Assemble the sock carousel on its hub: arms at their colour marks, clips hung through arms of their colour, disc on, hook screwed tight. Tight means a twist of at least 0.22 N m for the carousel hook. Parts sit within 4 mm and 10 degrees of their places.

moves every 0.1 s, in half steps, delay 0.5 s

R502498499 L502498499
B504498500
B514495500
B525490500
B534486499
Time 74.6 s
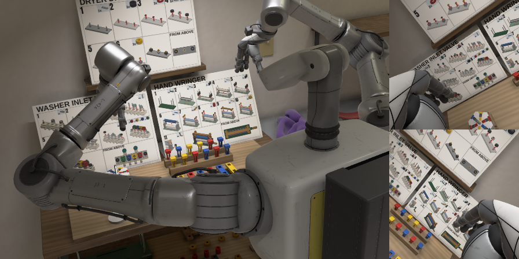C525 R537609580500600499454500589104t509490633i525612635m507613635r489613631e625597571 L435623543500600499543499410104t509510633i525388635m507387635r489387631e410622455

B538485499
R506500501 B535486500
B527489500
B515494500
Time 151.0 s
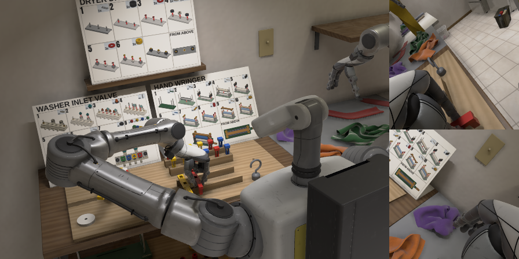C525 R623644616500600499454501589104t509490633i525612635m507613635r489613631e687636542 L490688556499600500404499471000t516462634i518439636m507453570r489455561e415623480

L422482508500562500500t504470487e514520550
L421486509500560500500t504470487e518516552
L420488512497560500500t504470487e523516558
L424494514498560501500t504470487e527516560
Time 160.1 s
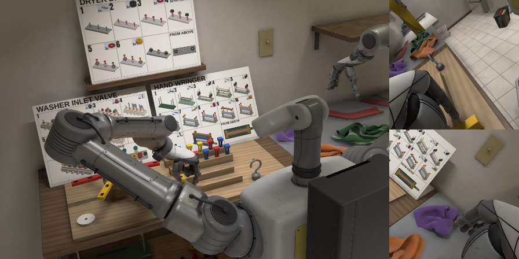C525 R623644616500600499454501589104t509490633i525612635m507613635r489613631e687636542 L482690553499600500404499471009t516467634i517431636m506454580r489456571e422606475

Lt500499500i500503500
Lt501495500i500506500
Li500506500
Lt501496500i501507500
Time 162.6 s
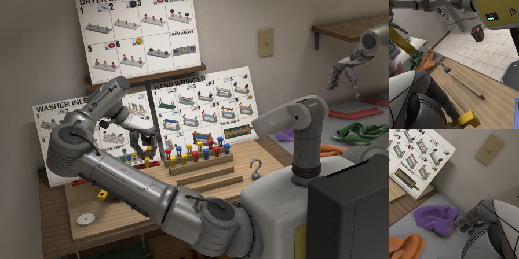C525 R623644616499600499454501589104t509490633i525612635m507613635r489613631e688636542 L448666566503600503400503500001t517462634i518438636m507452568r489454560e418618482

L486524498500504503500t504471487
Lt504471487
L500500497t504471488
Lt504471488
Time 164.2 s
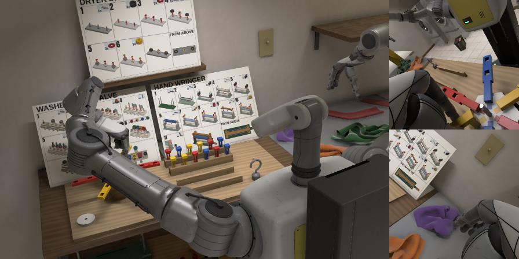C525 R623644616500600499454501589104t509490633i525612635m507613635r489613631e688636542 L425672574504600502402504518001t517462634i517438635m507452568r489454560e423627499

L500500497t504471487
Lt504471487
Lt504471487
Lt504471488
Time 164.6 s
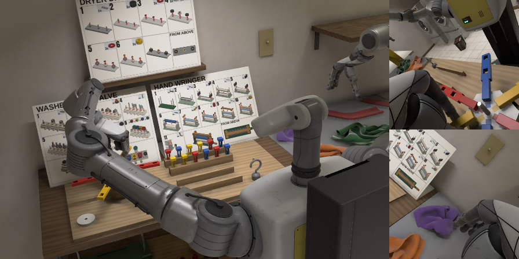C525 R623644616500600499454501589104t509490633i525612635m507613635r489613631e688636542 L425673574505600503402504518001t517462634i517438635m507452568r489454560e422628498

L499504496t504471488
L499508496t504471488
L498510497t504471488
L498510497t504471487
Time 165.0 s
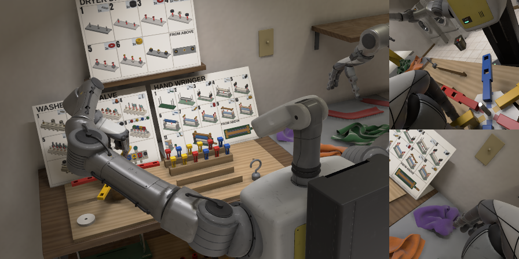C525 R623644616500600499454501589104t509490633i525612635m507613635r489613631e688636542 L425673574505600502402504518001t517462634i517438635m507452568r489454560e422628498

L500510497t504471487
L500510497t504471487
L498510497t504471488
Lt504471488
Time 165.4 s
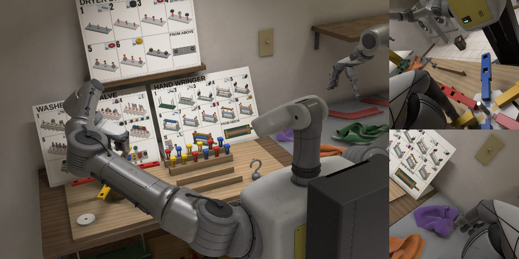C525 R623644616500600499454501589104t509490633i525612635m507613635r489613631e688636542 L425674574505600502402504518001t517462634i517438635m507452568r489454560e422628498

L500502497t504471487
Lt504471487
Lt504471487
Lt503473489i505528487
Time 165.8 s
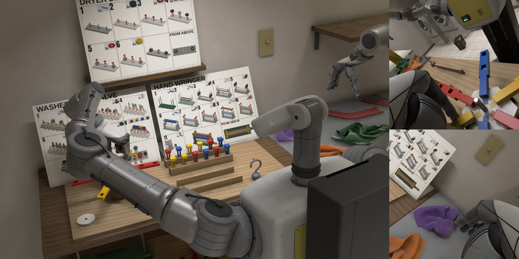C525 R623644616500600499454501589104t509490633i525612635m507613635r489613631e688636542 L425677574505600502402504518001t517462634i517438635m507452568r489454560e421630498

Lt501486496i502514495
Lt500501500i499500500
hold
Li500499500
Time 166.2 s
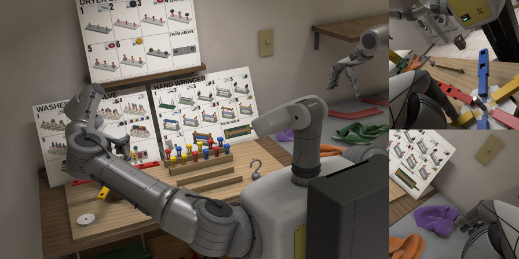C525 R623644616500600499454501589104t509490633i525612635m507613635r489613631e688636542 L425677574505600502402504518001t517462634i517438635m507452568r489454560e421630498

Lt500500499
Lt500501499i500499499
Lt499504500i499496499
hold
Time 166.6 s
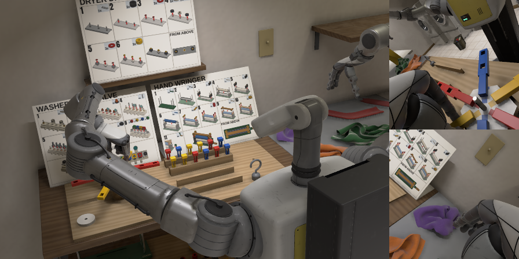C525 R623644616500600499454501589104t509490633i525612635m507613635r489613631e688636542 L425677574505600502402504518003t516464634i517437636m507452568r489454560e421630498

Lt500502500m500500502r500501502
Lr500501506
L498484497t500499500m500501507r500501506
L499460498m500501505r500501506
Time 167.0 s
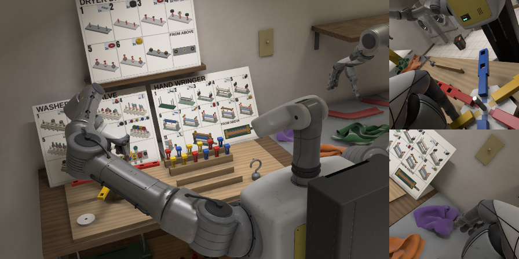C525 R623644616500600499454501589104t509490633i525612635m507613635r489613631e688636542 L425677574505600502402504518005t516465633i517435635m507452568r489454560e421630498

L508434501500490500500t500500501m500502505r500501505e515468503
L522414505501476502500t500502500i500498500m500501504e513454490
L532418508501460502500t500503500i500497500e503454472
L540444512500448500500m499500502r500500501e488472459
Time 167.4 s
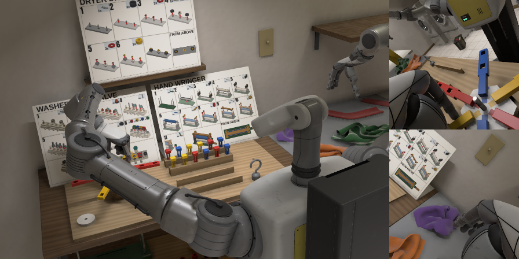C525 R623644616500600499454501589104t509490633i525612635m507613635r489613631e688636542 L425677574505600502402504518010t516468633i516431635m507452570r489455565e421630498

L541470513500440500500m499499502e479484448
L541488513500438500500e481484446
L542500515502438499500m500499502e487480451
L542506518502440499500e495474458
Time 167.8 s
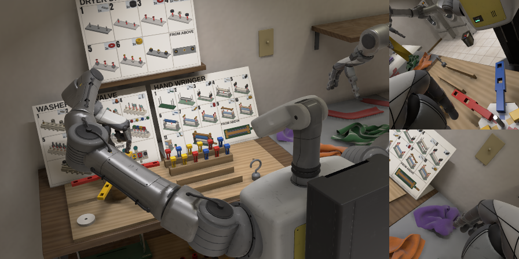C525 R623644616500600499454501589104t509490633i525612635m507613635r489613631e688636542 L428662575503600503400503506010t515468634i516430635m507454577r489456570e423624497

L544512517502438499500e500470462
L545516515500438500500e508464468
L544522514500438500500e515458478
L542524515502438499500e526450487
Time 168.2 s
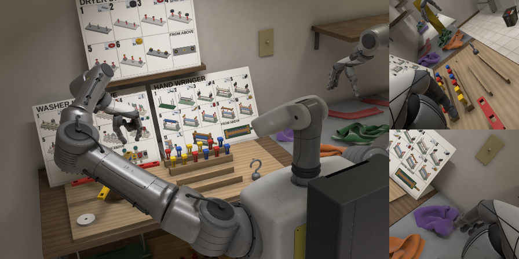C525 R623644616500600499454501589104t509490633i525612635m507613635r489613631e688636542 L436657579501600503407502463013t515470634i517428635m506453579r489456571e420618486

L541528516503440500500e539442498
L541530516501440502500e557430514
L544534517500438500500e568428528
L544534517500438500500e557452537
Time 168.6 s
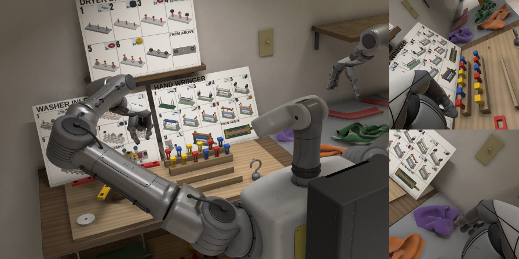C525 R623644616500600499454501589104t509490633i525612635m507613635r489613631e688636542 L446660583499600501433501426013t515470634i517428635m507453580r489456571e420611478

L542538515500440500500e533488542
L541542513502440499500e528502552
L536540510503448500500e529502553
L530530509503460500500
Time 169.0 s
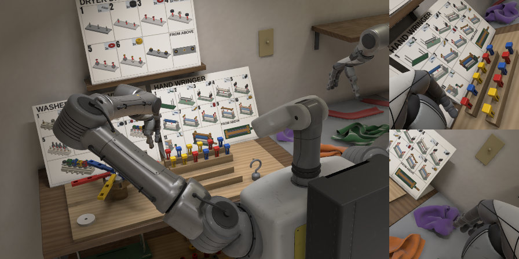C525 R623644616500600499454501589104t509490633i525612635m507613635r489613631e687636542 L455666587499600500473500404013t515470634i517428635m507453580r489456571e429598478

L519518505500476500500
L507508499
hold
hold
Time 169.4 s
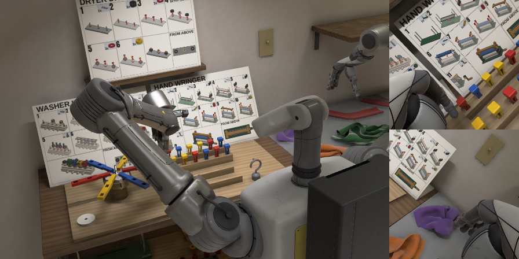C525 R623644616500600499454501589104t509490633i525612635m507613635r489613631e687636542 L463674591500600499517499402013t515470634i517428635m507453580r489456571e438592486

L499502498
L503512500
L503524500
L502526499
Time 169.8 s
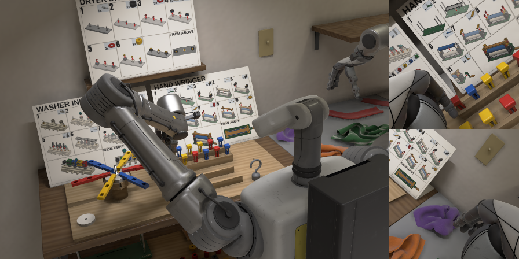C525 R623644616499600499454501589104t509490633i525612635m507613635r489613631e687636542 L467678592500600499532499405013t515470634i517428635m507453580r489456571e442592492

L502520499
L502512499
L499506498
L499502498
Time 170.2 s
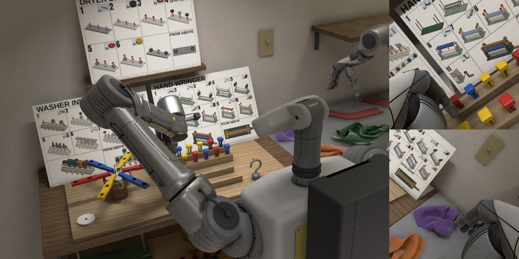C525 R623644616500600499454501589104t509490633i525612635m507613635r489613631e687636542 L467680592500600499531499405013t515470634i517428635m507453580r489456571e442593493

hold
hold
Lt500499500
Lt501496500i500504500
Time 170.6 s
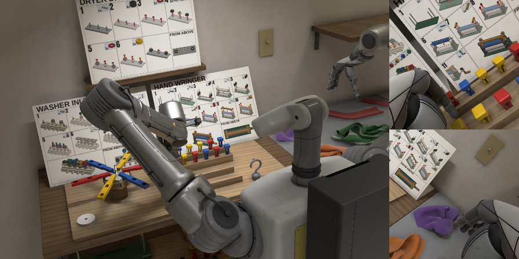C525 R623644616500600499454501589104t509490633i525612635m507613635r489613631e687636542 L468684593500600499531499405013t515470634i517428635m507453580r489456571e441595495

hold
Li500504500
Lt500497500i500504500
Li500504500
Lt500497500i500505500
Lt500495499i501506498
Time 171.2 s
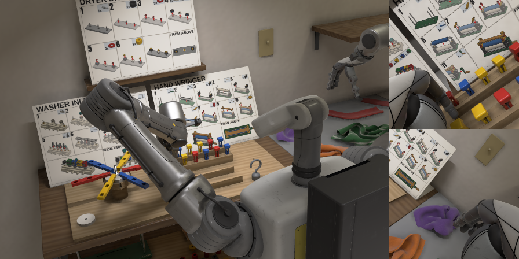C525 R623644616500600499454501589104t509490633i525612635m507613635r489613631e687636542 L468684593500600499531499405010t516468634i517430635m507453580r489456571e441596496

Lt501483495i503516494m500500497r500500497
Lt503472489i505526488
L499494496t503470487i505527487m500500496r500500497
L499474496t503470487i505528487m500500497r500500497
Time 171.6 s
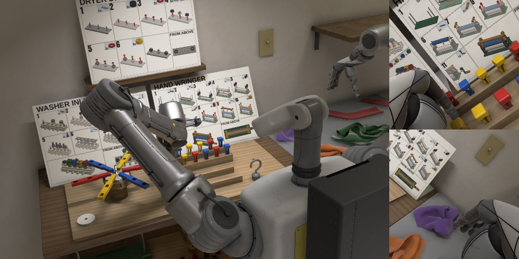C525 R623644616500600499454501589104t509490633i525612635m507613635r489613631e687636542 L468684593500600499531499405006t516465634i517434636m507453580r489456571e441596496

L498448497t503471487m500500497r500500497e515472483
L493420495500498500500t503471488m500500497r500500497e522460473
L487404490500494500500t503471488m500500497r500499497e520458464
L468412469503482500500t503471488m500500497r500499497e510462451
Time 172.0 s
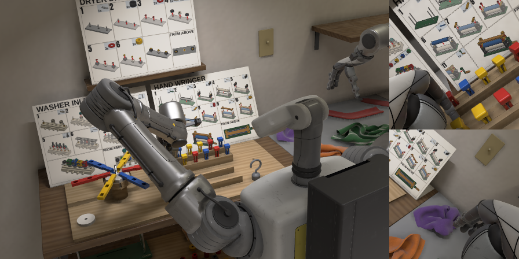C525 R623644616500600499454501589104t509490633i525612635m507613635r489613631e687636542 L467684593500600499531499405003t516464634i517436635m507453578r489456568e441596496

L449432448503470500500t503471488m500500497r500499497e495474442
L439458436500466500500t503471488m500500497e473498443
L438474431500464500500t503471488m500500497r500499498e468506446
L439484429501462502500t503471488m500499498e474502447
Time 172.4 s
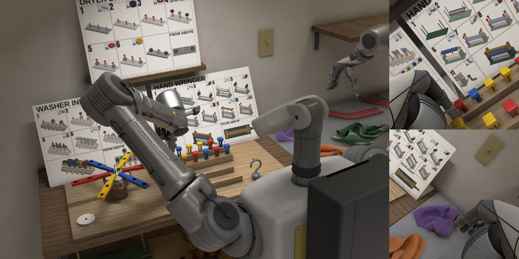C525 R623644616500600499454501589104t509490633i525612635m507613635r489613631e687636542 L467672592500600499532499405003t516463634i518436635m507453574r489456565e443590491

L443484428501462502500t503471488r499499499e469510448
L445488426500462500500t503471488m500499499e470514452
L443494430500462500500t503471488e481510456
L442498433500462503500t503471488e478516462
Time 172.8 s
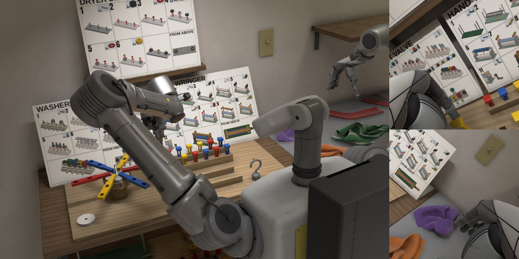C525 R623644616499600499454501589104t509490633i525612635m507613635r489613631e687636542 L456659582501600501551501414003t516463634i518436635m507452570r489455561e441585479

L442502433500462503500t504471488e472524464
L441506432500462503500t504471488
L441506432501462502500t504471488e474526464
L443506430501462502500t504471488e472534464
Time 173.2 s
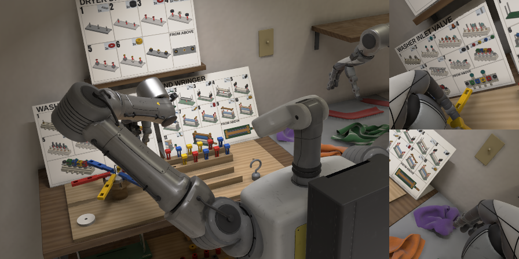C525 R623644616499600499454501589104t509490633i525612635m507613635r489613631e687636542 L444656567500600503573502432004t516463634i518436635m507451568r488454560e434587466

L441508432500464503500t504471487e477528465
L452510446498470501500t504471487
L467506465498478501500t504471488
L482504481t504471488
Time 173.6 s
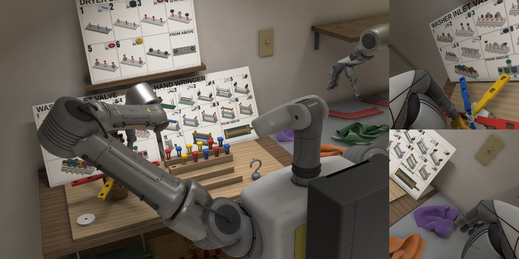C525 R623644616500600499454501589104t509490633i525612635m507613635r489613631e687636542 L432657553498600504589503454004t516463634i518436635m507451568r488454560e428592456

Lt504471488
Lt504471488
Lt504471488
L499500498500498500500t504471488
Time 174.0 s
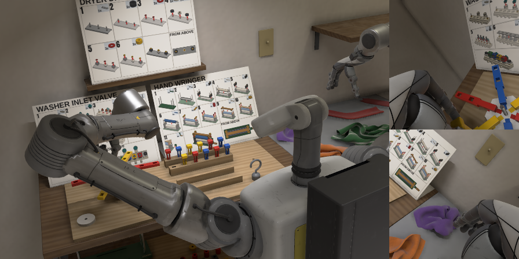C525 R623644616500600499454501589104t509490633i525612635m507613635r489613631e687636542 L421658541497600505597504477004t516463634i518436635m507451568r488454560e423597447

L498502497500494500500t504471488
L496502498499490498500t504471487
L497506500t504471487
L500508500t504471488
L499510498t504471488
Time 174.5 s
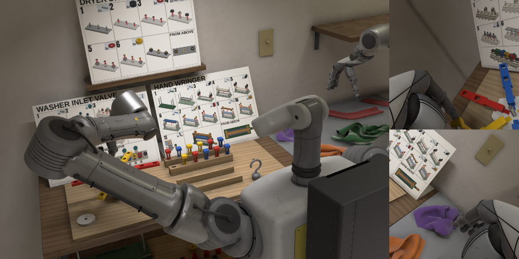C525 R623644616500600499454501589104t509490633i525612635m507613635r489613631e687636542 L419659539496600504598504479004t516463634i518436635m507451568r488454560e423598447

L498510497t504471488
L499512498t504471487
L499512498t505471487
Lt505471487
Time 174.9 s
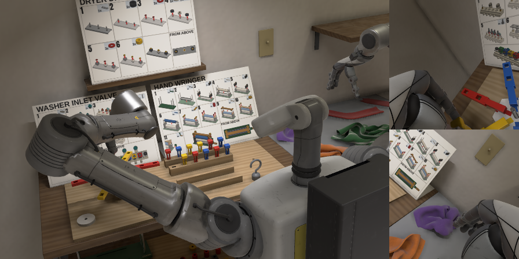C525 R623644616500600499454501589104t509490633i525612635m507613635r489613631e687636542 L419660540497600503599503484004t516463634i518436635m507451568r488454560e423598448

L500500497t505471488
hold
hold
L499524496e489518509
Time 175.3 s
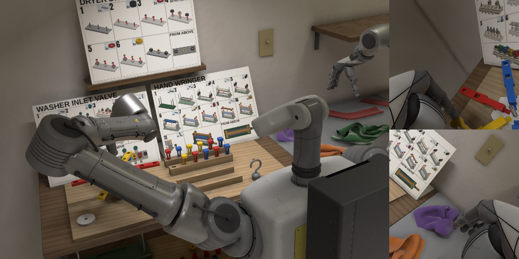C525 R623644616500600499454501589104t509490633i525612635m507613635r489613631e687636542 L419662540497600503599504484004t516463634i518436635m507451568r488454560e423598449

L499546496e481528512
L498548497
L499534498
L500522497
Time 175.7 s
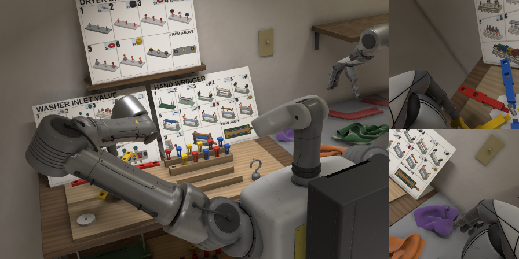C525 R623644616500600499454501589104t509490633i525612635m507613635r489613631e687636542 L419663540497600503599504484004t516463634i518436635m507451568r488454560e423598449

L500514497t504478491i503522491
Lt501492498i501508498
Lt500501500i500499500
hold
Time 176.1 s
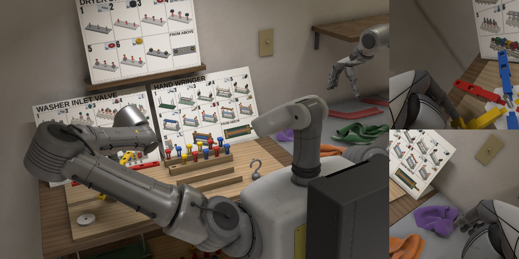C525 R623644616500600499454501589104t509490633i525612635m507613635r489613631e687636542 L419671540497600503599504484004t516463634i518436635m507451568r488454560e420602451

hold
Lt500500499i500500499
Lt500502500i500498500
Lt499506500i499495500m500501503r500501503
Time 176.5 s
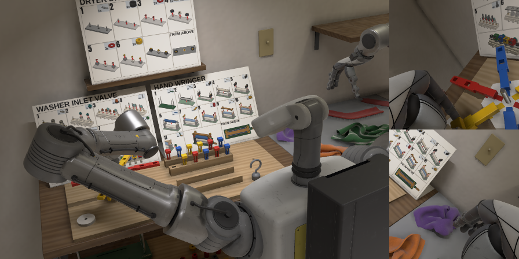C525 R623644616500600499454501589104t509490633i525612635m507613635r489613631e688636542 L419674540497600503599504484005t516464634i518435636m507451568r488454560e419604452

Li499495500m500501505r500501506
Lt499503500i499498500m500501508r501501506
L500496497m500500505r501501506
L504476505500502500500m500499504r500501505
L510456515500508500500m500500502r500501504
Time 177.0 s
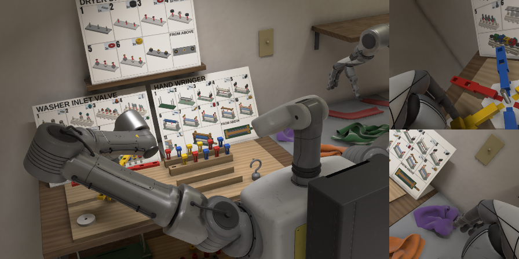C525 R623644616500600499454501589104t509490633i525612635m507613635r489613631e687636542 L419674540497600503599504484008t516466633i518433635m507451568r488454560e419604452

L528454542499520498500m500500502
L543464568499532498500m500500502
L548482584499538498500m500500502e521480560
L548498587500538500500e519486564
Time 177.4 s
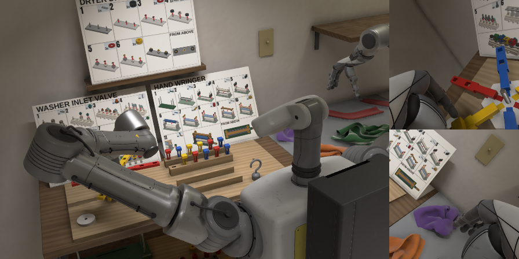C525 R623644616500600499454501589104t509490633i525612635m507613635r489613631e687636542 L419674540497600503599504484014t515471634i517428635m507453575r489455567e419604452

L548506584502538499500m499500502e514496563
L549508579502538499500e511502560
L551510574502540499500m500500501e513506559
L555512576500540497500
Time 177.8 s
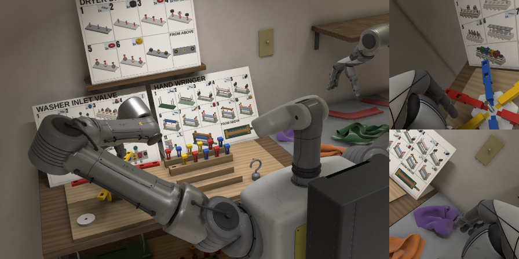C525 R623644616500600499454501589104t509490633i525612635m507613635r489613631e687636542 L424665549498600502595503470014t515471634i517429635m507452578r489456571e422600457

L556514581502538499500
L556518584502538499500
L551522582502540499500e518520568
L546522578502540499500e519520564
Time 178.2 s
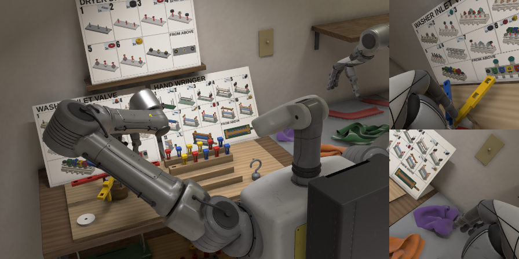C525 R623644616500600499454501589104t509490633i525612635m507613635r489613631e687636542 L435666567499600501583502445014t515471634i517429635m506453580r489456571e426598470

L545526574500538500500
L543528571502538499500
L536526556502530499500
L526520536502520499500
